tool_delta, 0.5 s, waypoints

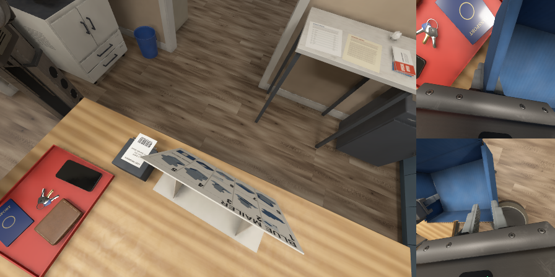R -920 469 121, 25 94 -23, -97 24 -10, 24. L -674 578 100, 2 98 -21, -100 1 -4, 9. Base. Camera 677, 6 90 42, 100 -7 0

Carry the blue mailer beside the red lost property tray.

R500498500499500501500 L500497500499500501492 B509501618
